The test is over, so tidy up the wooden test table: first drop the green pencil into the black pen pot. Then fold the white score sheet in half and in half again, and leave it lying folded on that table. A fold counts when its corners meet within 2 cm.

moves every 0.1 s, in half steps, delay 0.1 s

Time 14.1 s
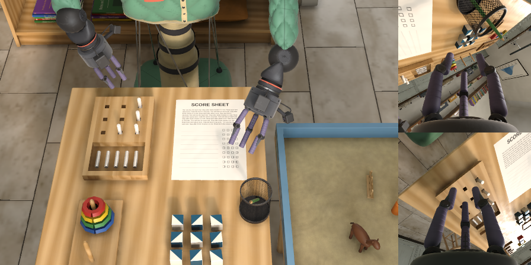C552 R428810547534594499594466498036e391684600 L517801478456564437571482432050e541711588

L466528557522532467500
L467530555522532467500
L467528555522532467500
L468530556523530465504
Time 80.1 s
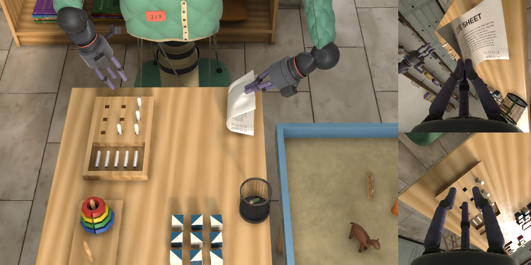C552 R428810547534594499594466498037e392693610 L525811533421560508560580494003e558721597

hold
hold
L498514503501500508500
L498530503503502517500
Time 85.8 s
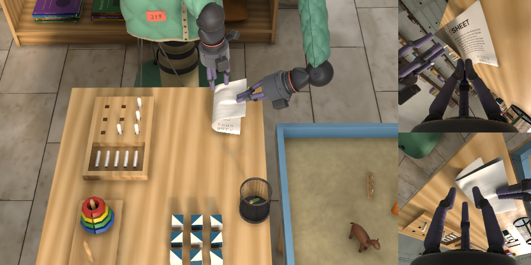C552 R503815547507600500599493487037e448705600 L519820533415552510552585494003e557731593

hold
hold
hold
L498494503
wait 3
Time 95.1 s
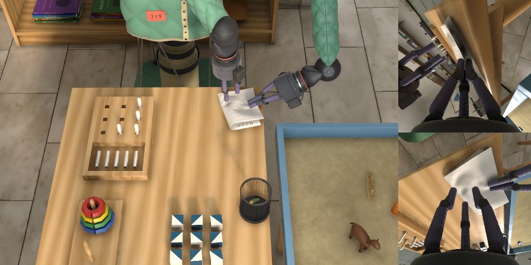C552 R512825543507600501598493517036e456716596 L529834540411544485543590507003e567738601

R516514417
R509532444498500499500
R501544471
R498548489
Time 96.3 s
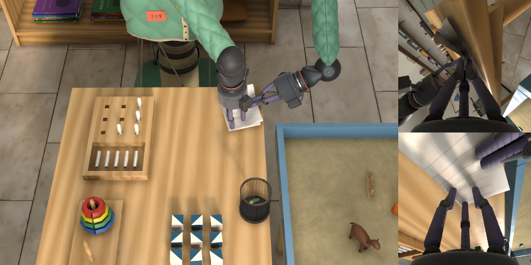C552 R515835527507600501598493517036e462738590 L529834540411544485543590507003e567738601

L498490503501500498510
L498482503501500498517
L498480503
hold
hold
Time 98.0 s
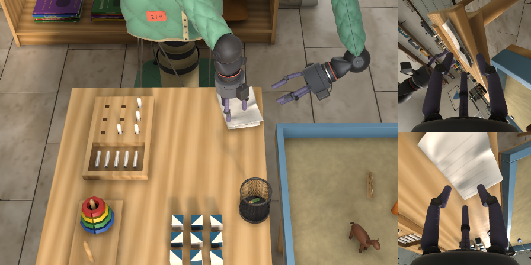C552 R511821529507600501598493517060e455722592 L552829544412544485543590508053e576738607

R434424543500500500507 L540486510500500500504
R447440535 L530490507
R461458526 L521492505
R475474514 L512494504
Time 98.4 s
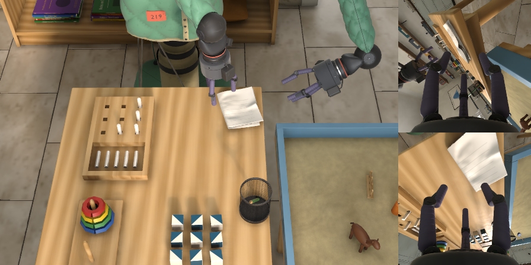C552 R502811534507600500598493517072e448710595 L558828545412544485543590508061e577739608

hold
R492492504
hold
R498496503
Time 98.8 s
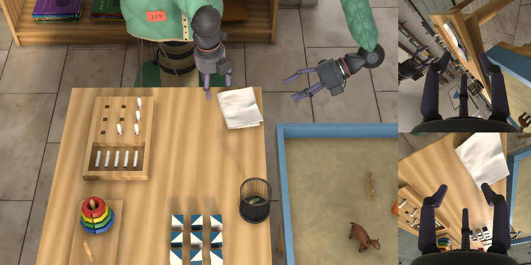C552 R499808536507600501598493517072e446706597 L559827546412544485543590508061e578740608

hold
R504504501500498500492
R515520496
R532542491501496498477
R549568484
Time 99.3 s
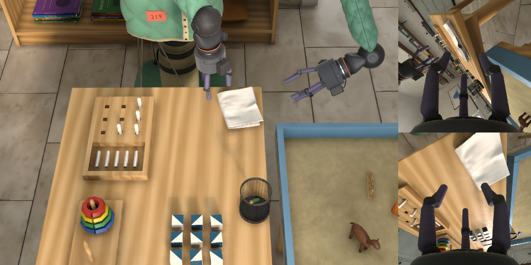C552 R501810536507600501598493518072e448709595 L559827546412544485543590508061e578740608

R559582481501496498465
R561592481500496500500
R552586484500496500488
R533580492
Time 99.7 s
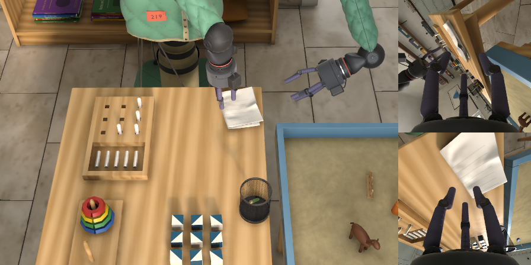C552 R510823532507600502598493520037e457724592 L559827545412544485543590508061e578740608

R517566497
R504554501
R502538501
hold
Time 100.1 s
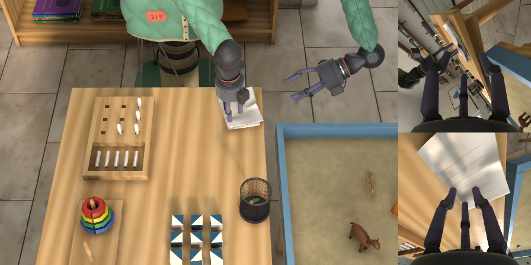C552 R513833531507600502598493521036e459732591 L559827546412544485543590508061e578739608

hold
hold
R498494503
R498478503
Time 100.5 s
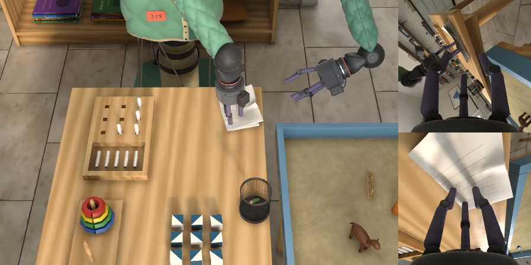C552 R513835531507600502598493521036e460733590 L559827546412544485543590508061e578740608

R494462515
R489452534
R486458557
R484476573
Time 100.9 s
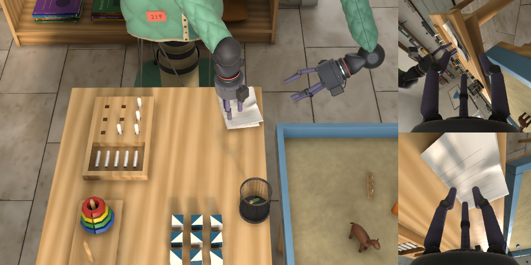C552 R513830534507600502598493521036e459729591 L559827545411544485543590508061e578740608

R486502567
R488524546
R492536524
R496538509
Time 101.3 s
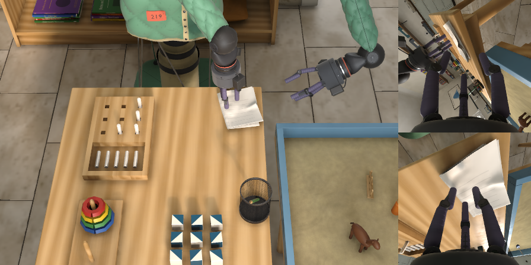C552 R511831543507600502598493521036e456720594 L559827546411544485543590508061e578740608

R498530506
hold
hold
R498502503
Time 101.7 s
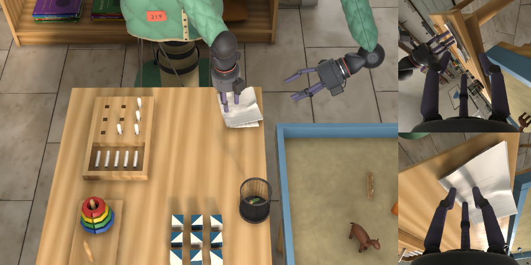C552 R511835543507600502598493521036e457723594 L559827546412544485543590508061e578740608

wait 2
R498484503
R496464502500500500505
R493438500
R489418494498500499518
R476408485
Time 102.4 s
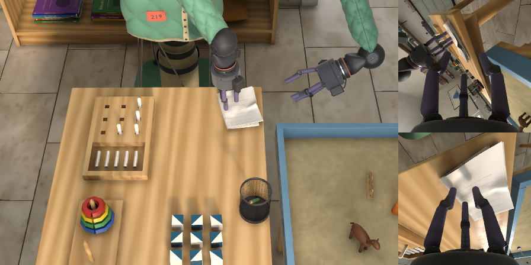C552 R510832543507600502598493521036e456721595 L559827545411544485543590508061e578740608

R462406474500500500521
R449408465
R446416462502500501510
R451432469
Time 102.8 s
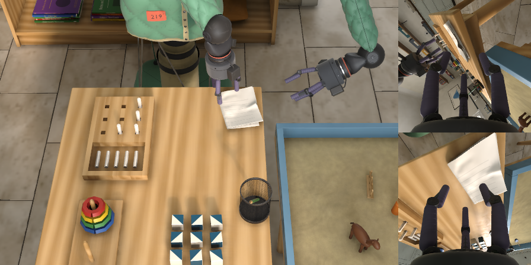C552 R505816539507600501598493521068e449710596 L559827546411544485543590508061e578740608

R464450478
R477470488500500500500
hold
hold
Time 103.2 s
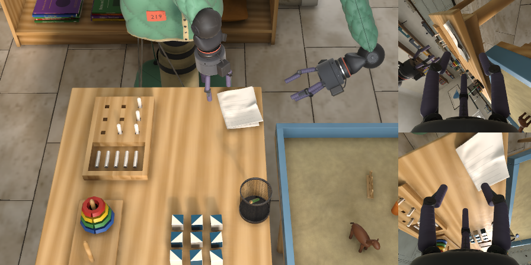C552 R500809535507600502598493521072e446708596 L559827546412544485543590508061e578740608

hold
hold
hold
hold
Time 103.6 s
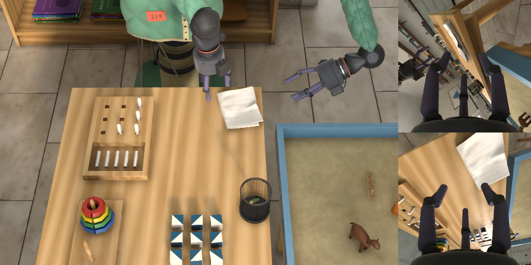C552 R499808535507600502598493521072e446708596 L559827546412544485543590508061e578740608

hold
hold
hold
hold
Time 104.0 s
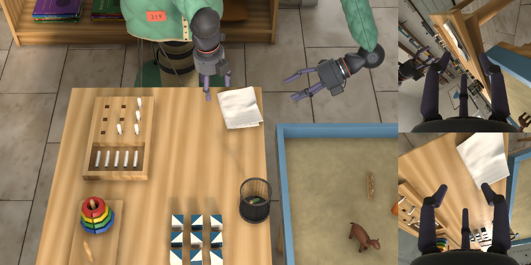C552 R499808535507600502598493521072e446708596 L559827546412544485543590508061e578740608

done
